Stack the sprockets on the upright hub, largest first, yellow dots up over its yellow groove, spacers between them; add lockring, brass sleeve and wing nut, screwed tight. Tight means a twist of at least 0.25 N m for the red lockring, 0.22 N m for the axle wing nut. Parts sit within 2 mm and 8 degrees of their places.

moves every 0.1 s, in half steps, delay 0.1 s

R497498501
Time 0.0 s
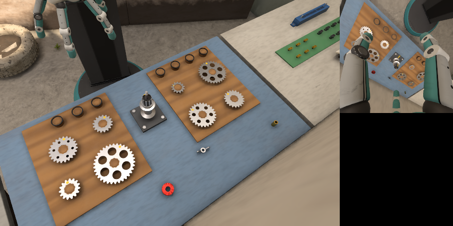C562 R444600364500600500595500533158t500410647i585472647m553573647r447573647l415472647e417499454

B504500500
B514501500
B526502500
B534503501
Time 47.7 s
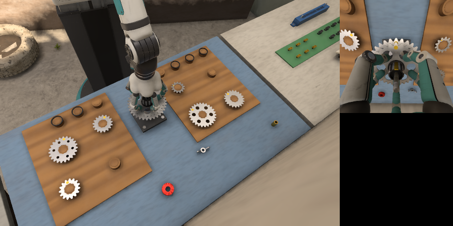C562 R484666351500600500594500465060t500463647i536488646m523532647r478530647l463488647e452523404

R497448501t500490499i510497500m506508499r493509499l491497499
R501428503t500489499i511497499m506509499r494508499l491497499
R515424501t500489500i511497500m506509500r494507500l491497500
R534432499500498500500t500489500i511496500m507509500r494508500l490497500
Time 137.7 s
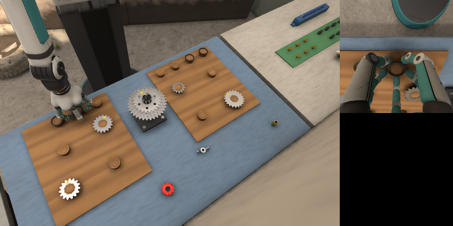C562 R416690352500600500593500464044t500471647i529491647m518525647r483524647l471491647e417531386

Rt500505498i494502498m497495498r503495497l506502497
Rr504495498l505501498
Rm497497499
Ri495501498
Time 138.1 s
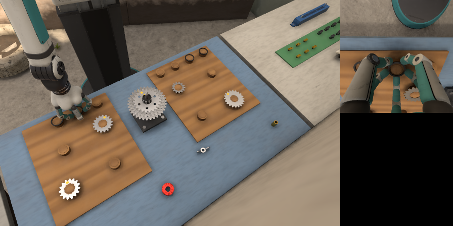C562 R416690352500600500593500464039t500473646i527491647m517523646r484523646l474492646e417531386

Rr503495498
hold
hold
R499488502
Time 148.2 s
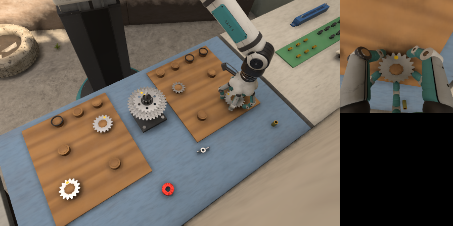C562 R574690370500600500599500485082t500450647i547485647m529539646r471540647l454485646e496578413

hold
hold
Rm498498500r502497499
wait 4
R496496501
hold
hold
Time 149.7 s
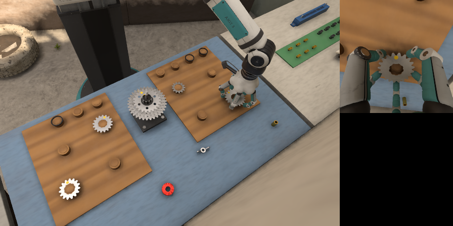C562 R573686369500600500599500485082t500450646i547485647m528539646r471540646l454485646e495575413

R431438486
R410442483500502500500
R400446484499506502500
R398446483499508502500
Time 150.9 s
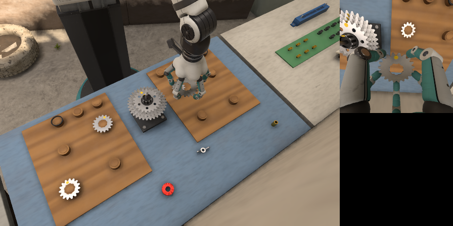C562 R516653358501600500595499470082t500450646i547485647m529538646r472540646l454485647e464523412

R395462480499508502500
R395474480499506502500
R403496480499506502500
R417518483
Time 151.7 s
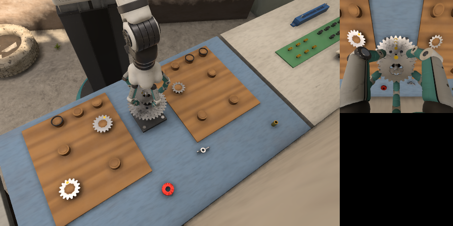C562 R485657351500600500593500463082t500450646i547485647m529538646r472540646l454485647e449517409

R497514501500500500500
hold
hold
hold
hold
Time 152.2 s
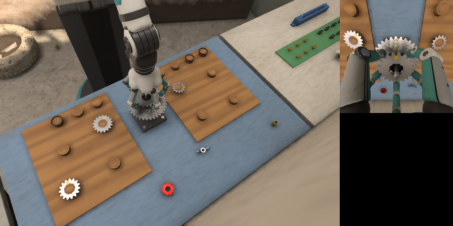C562 R485660351500600500593500463082t500450646i547485647m528539646r471540646l454485647e450519406

hold
R497498501
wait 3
R499504502
R499508502501500498500
R497506501
R497504501
R496502505
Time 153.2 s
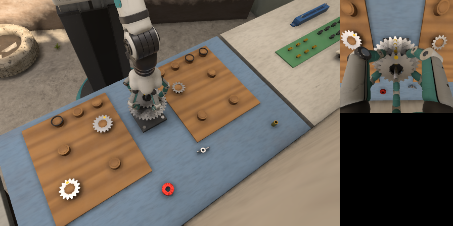C562 R485662351501600501593500463082t500450646i547485647m528539646r471540646l454485647e450520406

hold
R496498501i496500499m499498500r501496500
R496498499
R499498497
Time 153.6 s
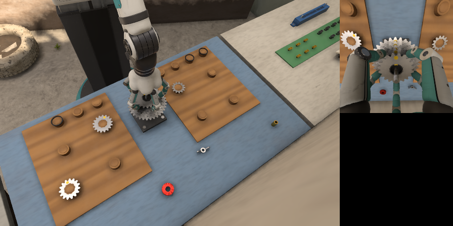C562 R485662351501600501593500463082t500450646i547485647m528539646r471540646l454485646e450520405

R500498500m498497499
R501498503
R501498504r502498500
R496498505i496501500m498498500
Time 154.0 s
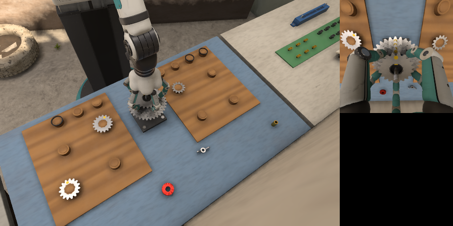C562 R485662351501600501593500463081t500450646i547484646m529538646r471539647l454485646e451520405

hold
R496498501
R496498499
hold
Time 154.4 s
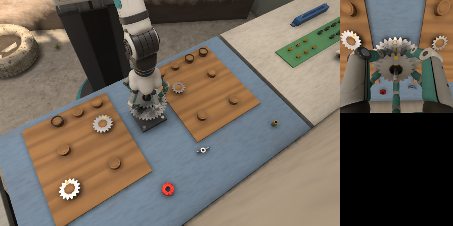C562 R485662351501600500593500463082t500450646i546484647m528539647r471540647l454485646e450520405

R497498501
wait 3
R497494501
hold
R499496502
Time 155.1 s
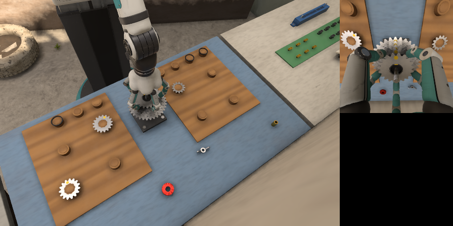C562 R485662351501600501593500463082t500450646i547484647m528539647r471540647l454485646e450520405

hold
R498500499
R498500499
hold
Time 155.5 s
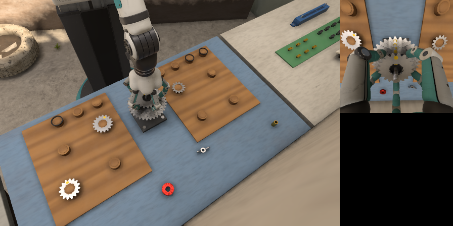C562 R485662351501600501593500463082t500450646i547484647m528539647r471539647l454485646e450520405

R499498504i497502499r502497499
R496498505
R494498504
R495498502m498498499
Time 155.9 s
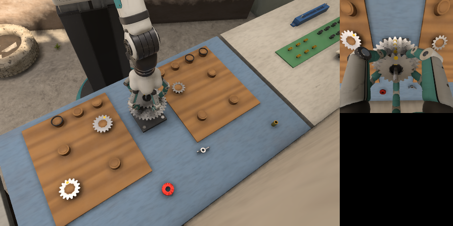C562 R485662351501600501593500463082t500450646i546485646m528539647r471540647l454485646e451520405

R496498499
R499498497r503496499
R501498498
R499498502i496501500
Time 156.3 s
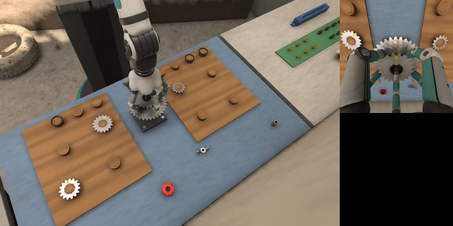C562 R485662351501600501593500463081t500450646i547485646m528539646r471539647l454485646e450520405

R499498504r502498500
hold
R497498501
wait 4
R497500501
hold
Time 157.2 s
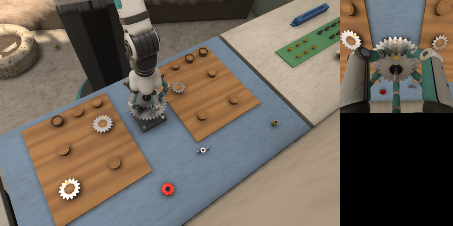C562 R485662351501600501593500463082t500450646i547485647m528539646r471539647l454485646e451520405

hold
Ri496500499r503497499
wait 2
R497496501
R497494501
hold
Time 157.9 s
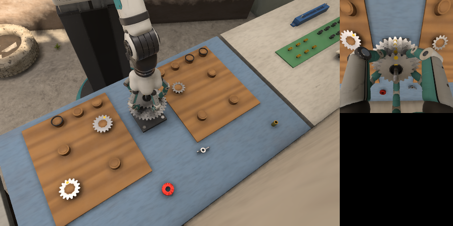C562 R485663351501600501593500463081t500450646i547484646m528539646r472539647l454485646e451521405

R497498501
R497500503
R495500502
hold
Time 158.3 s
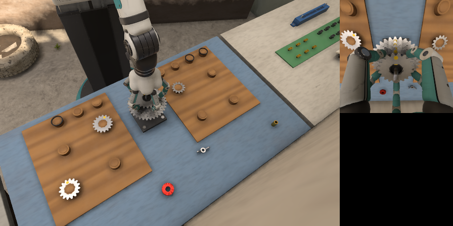C562 R485663351501600501593500463081t500450646i547484646m528539646r472539646l454485646e451520405

R496498499
R498498499
R500498500r502496500
R501498503i496501500
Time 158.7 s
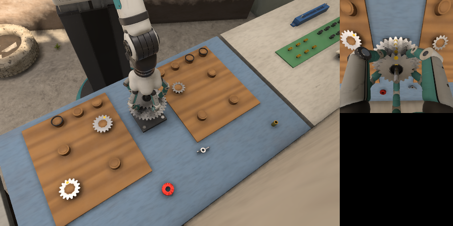C562 R485663351501600501593500463081t500450646i547484646m528539646r472540646l454485646e450521405

R501498504
R497498503r502497499
R495498502i497502499l504502499
hold
R496498499
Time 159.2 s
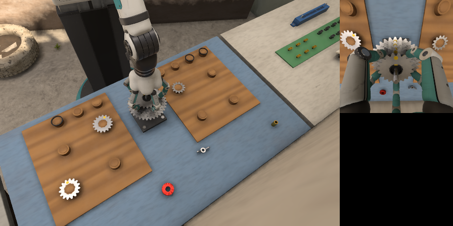C562 R485663351501600501593500463081t500450646i546485647m528538646r471539647l454485646e451520405

R498498499i497501500
hold
hold
Rl503502500
hold
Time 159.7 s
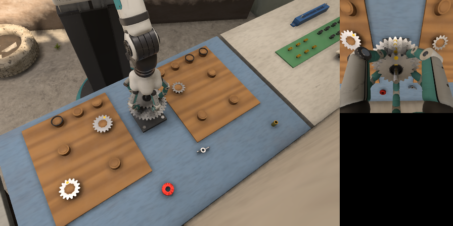C562 R485663351501600501593500463081t500451646i547485647m528539646r471539646l455485646e451521405

hold
Rt500501500i498500500m499499500r501499500l502501500
Rt500501500i500500501m500500501r500500501l500500499
Rt500499500i501500500m500501500r500501500l499500500
Rm500501500r499501500
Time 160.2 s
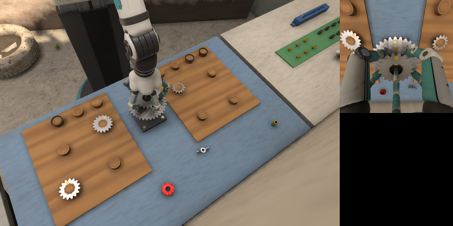C562 R485663351501600501593500463082t500450646i548485647m529539647r471540647l454485646e451521405

Rt500498500i501500499m501501499l499499500
Rt500498500i501500500r499501500l498499500
Rt500495500i505498500m503504500r497504500l495498500
Rt500495500i505498500m504505500r497505500l494498500
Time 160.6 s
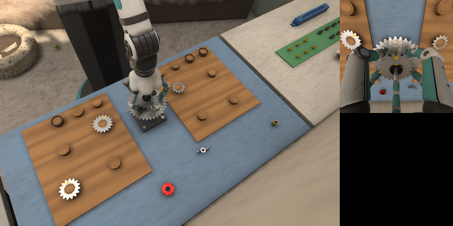C562 R485663351501600501593500463085t500448646i549484647m529540646r470541647l452484646e451521405

Rr497504500
Rm502503500l497499500
hold
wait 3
R497486503t500504500i497501500m498497500r502497500l503501500
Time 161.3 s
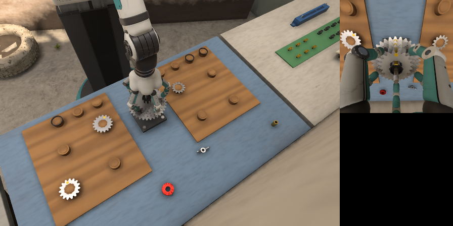C562 R485663351501600501593500463096t500444646i553483647m533545646r467545647l447482646e451521405

R497468503499500502500t500507500i493502500m496494500r503496500l505502500
R500444506t500505500i495501500m497496500
R507428515t500505500i495502500m497496500r503496500l505502500
R521434537t500505500i495502500m497496500r503496500l505502500
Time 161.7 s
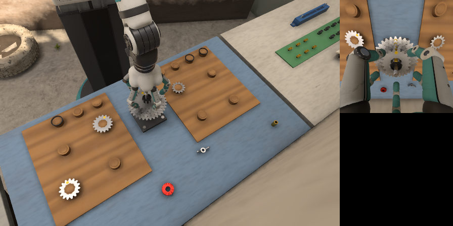C562 R485657351500600500593500463087t500449646i549484647m530541646r469542647l451484646e449517408

R534454559r503496500
R546484580t500508498i488504497m493491498r507490497l511504498
R553506591t500501500i499500500m500500501r501499500l501500500
R554524593m500501500r500501500l500500501
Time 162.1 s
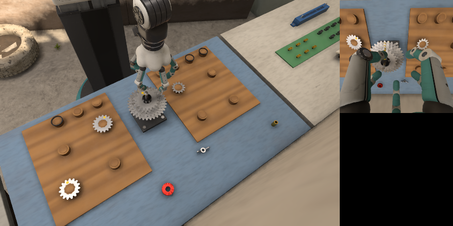C562 R492647363500600500593500463074t500455646i542486646m527536646r473537646l457486646e449511419

R553534591t500497501m502503501r498503501l497499501
R552542588
R552544588
R552546588501498498500
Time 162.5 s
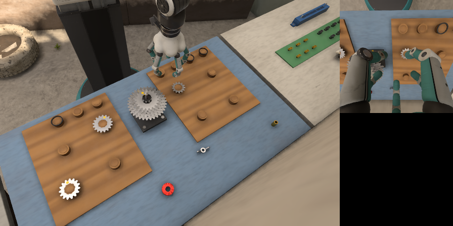C562 R504654382499600500593501463075t500454646i544486647m527537646r473537646l457486647e456512424

R552546588
R552544588
R552544588
R552546586
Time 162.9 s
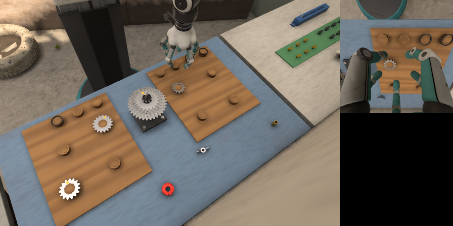C562 R515664401499600500593501464075t500454646i544486647m527537646r473537646l457486647e467516429

R550548586
R545550577
R537550564
R522544540
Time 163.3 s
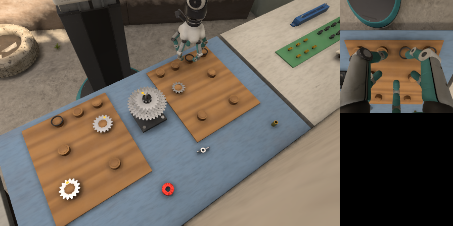C562 R526675419499600500593501464075t500454646i544486647m527537646r473537646l457486647e479524436

R509532518
R500516506
hold
R497498501
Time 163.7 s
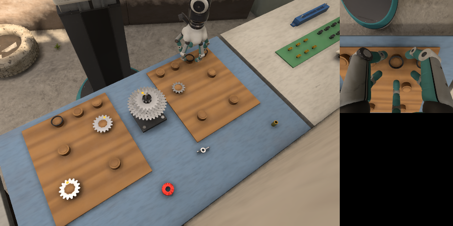C562 R530683424500600500593500464075t500454646i544486647m527537646r473537646l457486647e485529438

hold
hold
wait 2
R496516501t500503500i496501500m498497500r502497500l503501500
R496532501t500507500i493502500m496494500r504495500l507502500
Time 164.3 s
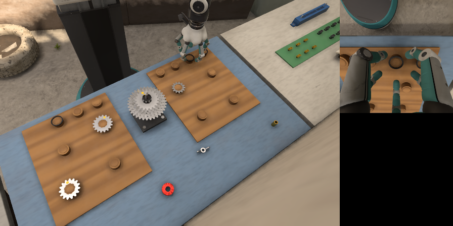C562 R530683424500600500593500464075t500454646i544486647m527537646r473537646l457486647e485529437

R497536501t500510500i490503500m494492500r506492500l510503500
R498526499t500511500i489504500m494491500r506491500l511504500
R497512501t500511500i489504500m493491500r507491500l511504500
R497502501t500502499i496501499m498497499r502498499l503501499
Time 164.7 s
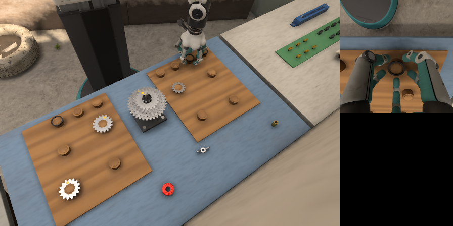C562 R529690424500600500593500464053t500466647i533489647m521529647r479528647l467489647e488534436

Rt500503499i494502498m497495498r503496498l506502498
Rt500502500i497501500m499498500r501498500l502501500
Rm498498501l503501501
Rt500503501m498498501r501498501
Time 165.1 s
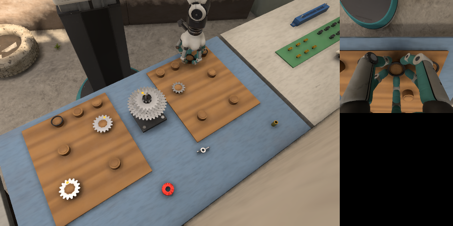C562 R529690424500600500593500464043t500470646i527491646m518524646r482524646l472491646e489534436

Rt500501500i498501499m499499500r501499500l502500499
Rt500501499i496501498m499498499r502498499l503501498
Rm499498498
Ri497501499
Rm499499499r501498499
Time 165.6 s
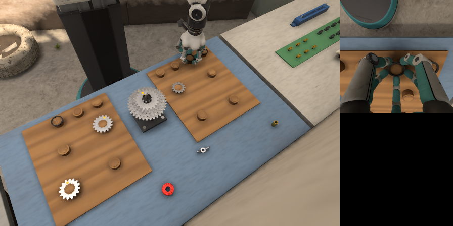C562 R529690424500600500593500464041t500472646i526491646m517523646r483524646l473492646e488534436

hold
hold
R497486501
R496472499
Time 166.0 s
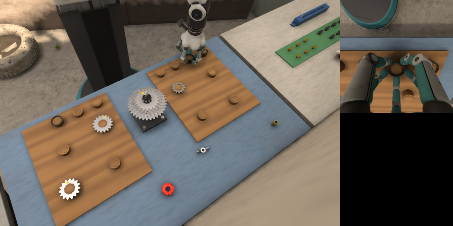C562 R529690424500600500593500464041t500471646i526491646m517523645r483523646l473492646e488534436

R488456485
R477446469
R464444445
R453446428
